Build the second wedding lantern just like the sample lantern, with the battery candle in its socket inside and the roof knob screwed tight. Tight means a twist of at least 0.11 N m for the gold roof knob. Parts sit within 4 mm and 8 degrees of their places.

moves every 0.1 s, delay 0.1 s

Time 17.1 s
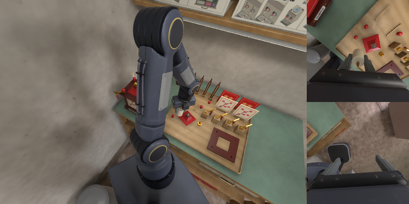C554 R637599176499600500547500412110e559536176 L538664352500600499598500520036e502540328 E562555

L496495550501487500500
L495497549501486500500
L495498548500486500500
L495498547500486500500
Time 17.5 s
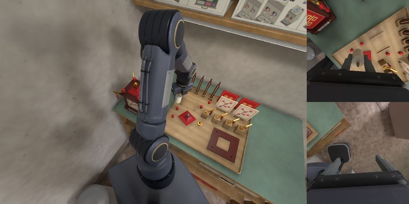C554 R637599176499600500547500412110e559536176 L537661373500600500592500538036e505544333 E562555

L494498548501485500500e507515520
L493498547501486500500
L490498546501486500500
L489499545500486500500
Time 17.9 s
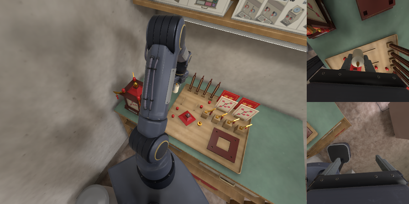C555 R637599176499600500547500412110e559536175 L535661393500600500583500556036e508550341 E562555

L487499544500486500500
L485500544501486500500
L483500543501486500500
L480500543501486500500
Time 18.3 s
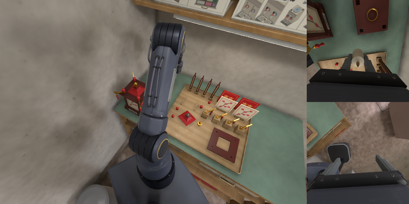C555 R637599176499600500547500412110e559536175 L530661411500600500570500572036e511558350 E562555

L479499543500486500500
L478499542501486500500
L480499536501488500500
L481499530501490499500
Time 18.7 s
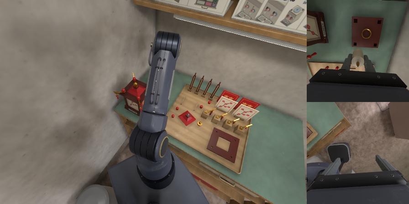C555 R637599176499600500547500412110e559536175 L521661429500600500554501584036e511570359 E562555

L486499521500493499500
L491499512500495500500
L496499505
hold
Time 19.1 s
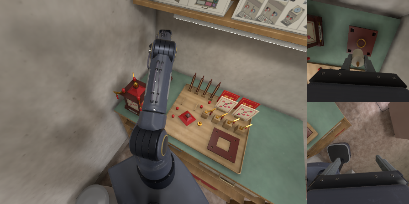C555 R637599176499600499547500412110e559536175 L516661439500600500544500590036e509579364 E562555

hold
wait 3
L500498499
hold
hold
